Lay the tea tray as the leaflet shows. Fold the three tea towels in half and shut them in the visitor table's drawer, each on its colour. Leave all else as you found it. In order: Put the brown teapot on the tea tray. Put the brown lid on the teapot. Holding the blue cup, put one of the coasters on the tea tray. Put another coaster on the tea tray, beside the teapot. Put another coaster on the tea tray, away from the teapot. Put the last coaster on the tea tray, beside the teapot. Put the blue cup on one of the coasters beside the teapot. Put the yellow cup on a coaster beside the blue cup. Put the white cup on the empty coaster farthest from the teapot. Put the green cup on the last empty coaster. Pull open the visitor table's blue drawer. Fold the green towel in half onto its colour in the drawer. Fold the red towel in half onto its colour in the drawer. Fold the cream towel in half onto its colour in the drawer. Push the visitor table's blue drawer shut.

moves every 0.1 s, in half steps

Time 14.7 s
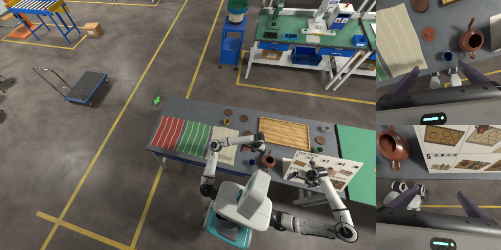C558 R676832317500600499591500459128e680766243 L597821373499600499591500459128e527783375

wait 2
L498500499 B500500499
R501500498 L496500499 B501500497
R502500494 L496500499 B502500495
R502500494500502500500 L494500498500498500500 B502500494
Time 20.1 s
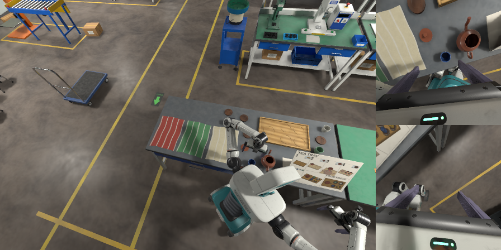C558 R702832258499600500546501411128e660767197 L600821372499600499590500456128e560788426

R502500505 L491500501500498500500 B501500497
R500500504 L493500501
R501500507500498500500
L497500501500498500500
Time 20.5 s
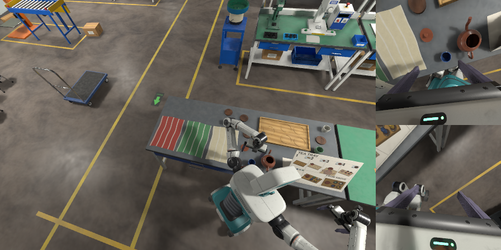C558 R702832259499600500547500412128e660766198 L599821372499600499590500456128e560789426

R500500504 L497500501
hold
R500500500
hold
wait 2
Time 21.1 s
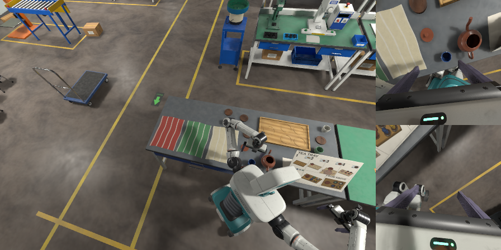C558 R702832259499600500547500412128e660766198 L599821373499600499590500457128e559789426

L507502499500496500500
L516506498500490500500
L529508497500482500500
L540510492500474500500
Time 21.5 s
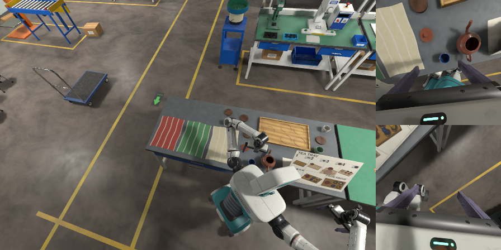C558 R702832259499600500547500412128e660766198 L602822372500600499593500464128e562788426

L548512493500470500500
L553512497500468500500
L551514497501468498500
L550516494501468498500
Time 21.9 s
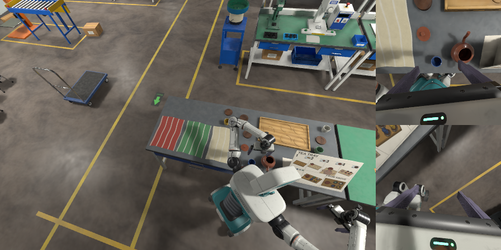C558 R702832259499600500547500412128e660766198 L613825371499600499599501488128e570787425

L548516493499468497500
L548516493498466499500e525490493
L549516496500466500500
L551516497501468498500
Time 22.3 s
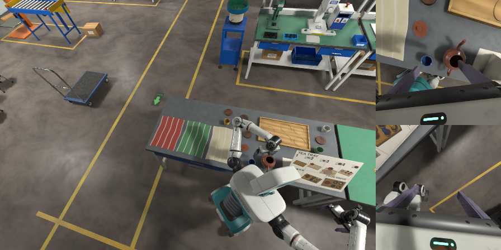C558 R702832259499600500547500412128e660766198 L624829370499600499599501514128e577785423

L549516496501468498500
L547516495501468498500
L545522496501468498500
L544530498499470497500
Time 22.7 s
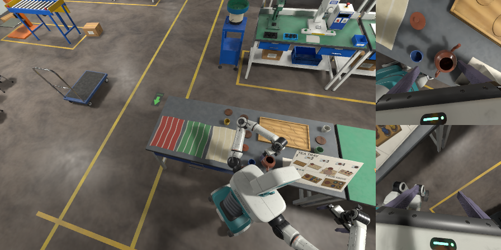C558 R702832259499600500547500412128e660766198 L635833369500600499592500538128e585784421

L540540497498474499500
L532548496500480500500
L523542496501486498500
L513530499501490498500
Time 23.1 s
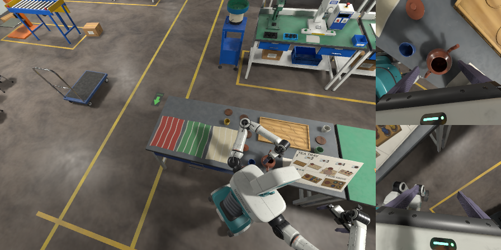C558 R702832259499600500547500412128e660766198 L642843368500600499585501553128e590787421

L504514500
L500504500
hold
hold
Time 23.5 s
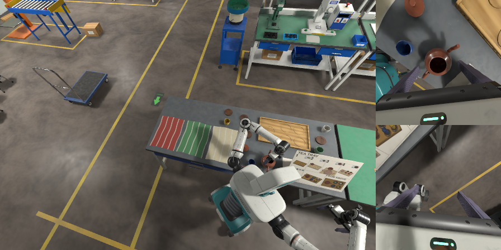C558 R702832259499600500547500412128e660766198 L642845368500600499584500555128e590788421

L500502500
L500508500
L502512501e497498501
L502514501
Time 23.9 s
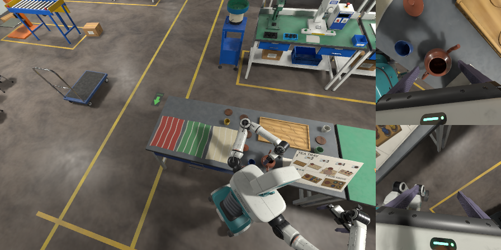C558 R702832259499600500547500412128e660766198 L643846368501600499584500555128e590788421

L500512500
L500512500
L500512500
L500512500
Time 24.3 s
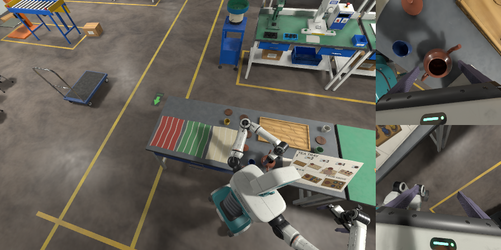C558 R702832259499600500547500412128e660766198 L643849368500600499584500555128e590789421

L500512500
L500510500
L500510500
L500510500
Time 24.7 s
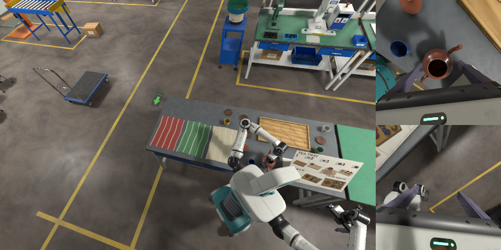C558 R702832259499600500547500412128e660766198 L643852368500600499584500555128e590790421

L500512500
L500512500
L500510500
L500510500
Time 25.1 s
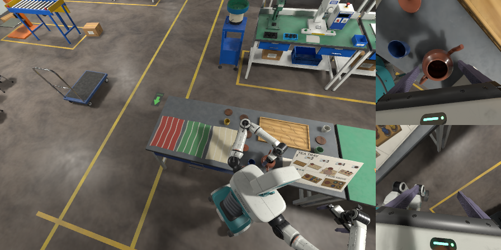C558 R702832259499600500547500412128e660766198 L643854368501600499584500555128e591791422

L500512500
L500512500
L500510500
L498510499
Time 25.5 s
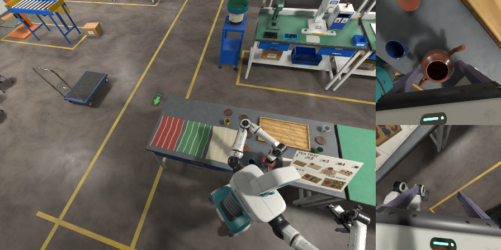C558 R702832259499600500547500412128e660766198 L643856368501600499584500555128e591792422

L498512499
L500512500
L500510500
L500510500
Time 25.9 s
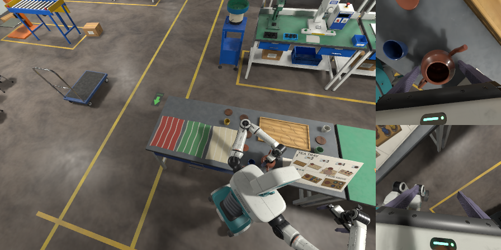C558 R702832259499600500547500412128e660766198 L642859368500600499584500555128e591794422

L500512500
L500512500
L500512500
L500512500
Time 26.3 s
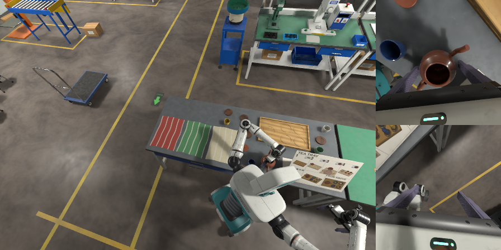C558 R702832259499600500547500412128e660766198 L643862368500600499584500555128e591795422

L500510500
L499510502
L499512502
L499510502
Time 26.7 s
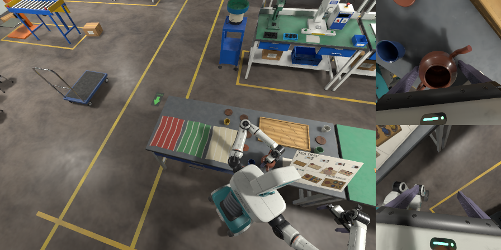C558 R702832259499600500547500412128e660766198 L642864368500600499584500555128e591796423

L500506500
hold
hold
L500500500500500500467
hold
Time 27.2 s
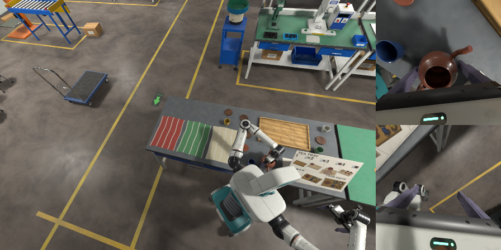C558 R702832259499600500547500412128e660766198 L642865368500600499584500555128e591797423

hold
hold
hold
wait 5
L500492500
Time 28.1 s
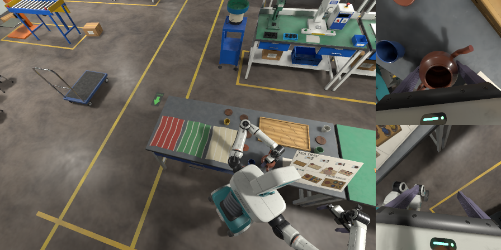C558 R702832259499600500547500412128e660766198 L642865368500600499584500555110e591797423

L499484502
L500472500
L501464498
L502456501500502500500
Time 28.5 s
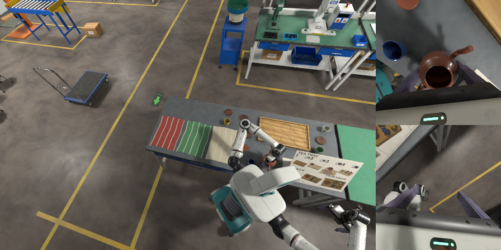C558 R702832259499600500547500412128e660766198 L642858368500600499584500555110e591794423

L502456505500504500500e493474495
L507464516500510500500e490480498
L509474525500516500500e490496503
L510484534500520500500
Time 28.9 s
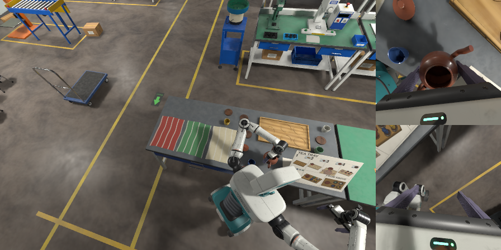C558 R702832259499600500547500412128e660766198 L644851373500600499589500546110e589791422

L510492540500524500500
L513494544500526500500
L513496548500526500500
L513500548501528498500
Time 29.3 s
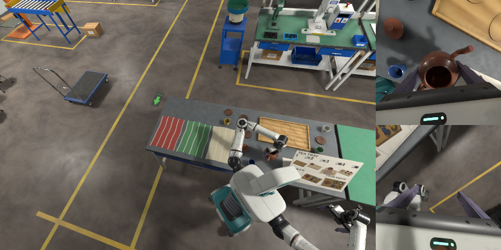C558 R702832259499600500547500412128e660766198 L647851383500600498596501527110e585794424

L512502546503528499500
L512498546502526501500
L511494548500526500500
L511496548500528500500
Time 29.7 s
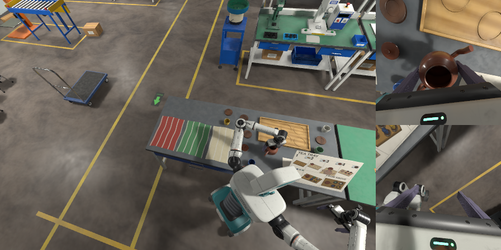C558 R702832259499600500547500412128e660766198 L649851393500600498600500506110e583796425

L512496546500528500500
L512494546501528498500
L513494548501528498500
L515498549502526501500
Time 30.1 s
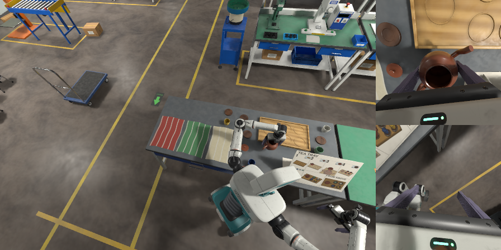C558 R702832259499600500547500412128e660766198 L652850404500600498599500484110e582798426

L516500547502526501500
L514500546500528500500
L514498546501528498500e503496499
L516498547503528499500
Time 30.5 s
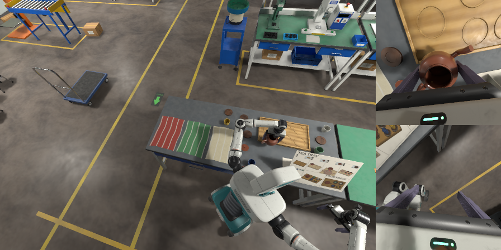C558 R702832259499600500547500412128e660766198 L655850415499600498593500464110e583798426

L516496547503528499500
L514498546500526500500
L516498547500526500500
L516498547500528500500
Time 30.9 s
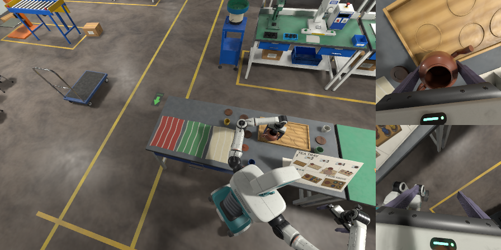C558 R702832259499600500547500412128e660766198 L659850425499600498583500445110e585798425

L516498547503528499500
L515498549503528499500
L513498548500526500500
L510500545500524500500
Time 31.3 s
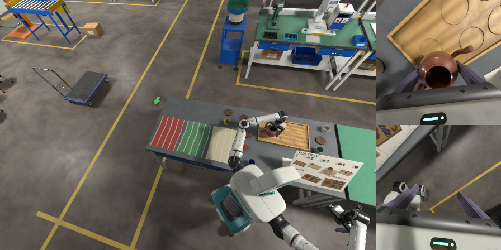C558 R702832259499600500547500412128e660766198 L662850436498600498570500429110e589798424

L508502544503522499500
L510506540503516499500
L511512537500512500500
L512518530500508500500
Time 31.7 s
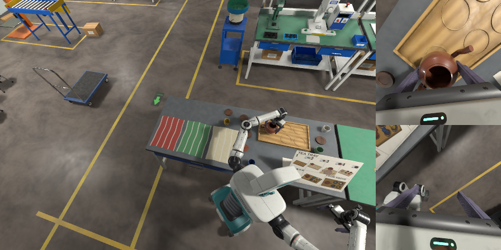C558 R702832259499600500547500412128e660766198 L664853445498600498561500421110e594799422

L511520522503504499500
L506524511503502499500
L503524503
L500518500
